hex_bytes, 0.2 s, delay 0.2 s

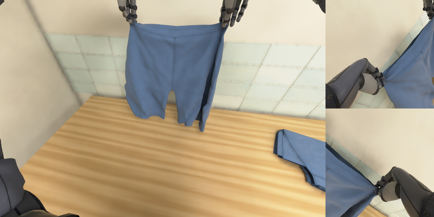R 203 79 519, 3 97 23, 13 -23 97, 0, tips 15 39 124, 21 51 126, 3 48 126, -12 47 122, -28 49 109. L -115 80 601, 13 97 19, -58 23 -79, 0, tips 16 -37 123, 22 -50 126, 5 -46 125, -12 -47 122, -28 -49 109. Base. Head 17 41. Camera 1390, 0 66 75, 100 0 0

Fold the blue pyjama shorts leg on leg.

7618998377AA807831FF380080080080080080080080080080080080080080080082E6E385885A7E47C1FFF800800800800800800800800800800800800800800800800800800800800
